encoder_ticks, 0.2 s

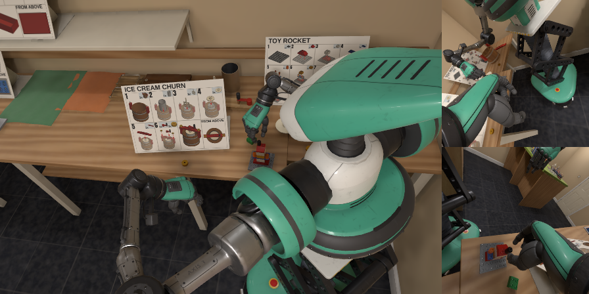R joints 32 24 -30 107 71 -97 -46, 387 -50 152, -8 0 -100, -10 99 1, 12, tips 15 27 124, 15 66 126, 6 43 72, -10 41 65, -22 40 59. L joints 48 104 -54 124 131 -75 -92, 275 317 221, 0 0 -100, 26 97 0, 29, tips 15 -16 124, 15 -77 125, 6 -43 74, -10 -40 66, -22 -39 59. Torso joints 304. Base. Camera -188 397 1076, 54 -27 -79, -58 -81 -12
2408,2320,1711,3267,2855,947,1526,12,15,27,124,15,66,126,6,43,72,-10,41,65,-22,40,59,2594,3227,1429,3454,3543,1197,1000,29,15,-16,124,15,-77,125,6,-43,74,-10,-40,66,-22,-39,59,304,0,0,2048

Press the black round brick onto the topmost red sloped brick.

2388,2347,1726,3302,2848,963,1501,12,15,28,124,15,66,126,6,43,74,-10,40,66,-21,39,60,2594,3227,1429,3453,3543,1197,1001,30,15,-16,124,15,-77,125,6,-44,73,-10,-40,66,-21,-39,59,304,0,0,2048
